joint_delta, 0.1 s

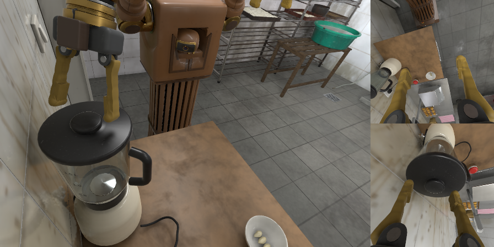R joints 140 1 -33 59 15 -60 14, 606 -458 404, 32 -28 -91, 66 75 0, 81. L joints 153 -12 25 44 -2 -106 27, 463 34 529, 0 0 -100, 0 100 0, 100. Torso joints 495. Camera 898 -449 623, -62 40 -68, 43 89 13

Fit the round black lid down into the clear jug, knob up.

R586460498608495510487511
